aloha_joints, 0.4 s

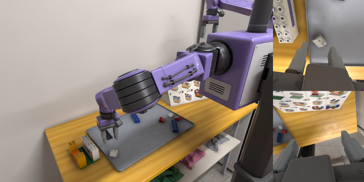R joints 127 54 75 93 65 131 172, 495 -278 474, 0 0 -100, 0 -100 0, 94. L joints 90 109 60 115 -83 -74 29, 293 514 96, -1 1 -100, -2 -100 -1, 46. Torso joints 843. Base. Camera -330 700 640, 80 -42 -43, -47 -88 -2
[1.572, 1.906, 1.043, 2.000, -1.455, -1.300, 0.500, 0.48, 2.215, 0.934, 1.315, 1.628, 1.127, 2.293, 2.999, 1.00, 0.843, 0.000, 0.000, 0.000]

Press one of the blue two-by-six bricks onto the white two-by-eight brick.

[1.530, 1.716, 0.966, 2.263, -1.656, -1.283, 0.807, 0.46, 2.214, 0.933, 1.316, 1.626, 1.127, 2.292, 2.999, 1.00, 0.843, 0.000, 0.000, 0.000]
